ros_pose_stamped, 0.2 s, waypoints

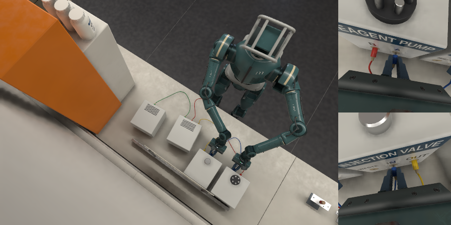R 628 69 54, 57 -4 -82, -7 -100 0, 13. L 637 249 54, 57 -4 -82, -7 -100 0, 13. Base. Camera 905 -19 1711, -22 -19 -96, -52 85 -5
right_pose: {position: {x: 0.6281, y: 0.0685, z: 0.0538}, orientation: {x: 0.954, y: -0.033, z: 0.299, w: 0.009}}
right_gripper: {position: 0.0126}
left_pose: {position: {x: 0.6375, y: 0.2492, z: 0.0537}, orientation: {x: 0.953, y: -0.033, z: 0.302, w: 0.012}}
left_gripper: {position: 0.0126}
base: {forward: 0.0000, left: 0.0000, turn_left: 0.000}

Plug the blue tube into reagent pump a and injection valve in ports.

right_pose: {position: {x: 0.6363, y: 0.0671, z: 0.0538}, orientation: {x: 0.953, y: -0.034, z: 0.301, w: 0.013}}
right_gripper: {position: 0.0000}
left_pose: {position: {x: 0.6450, y: 0.2482, z: 0.0547}, orientation: {x: 0.952, y: -0.033, z: 0.304, w: 0.012}}
left_gripper: {position: 0.0000}
base: {forward: 0.0001, left: -0.0001, turn_left: 0.000}
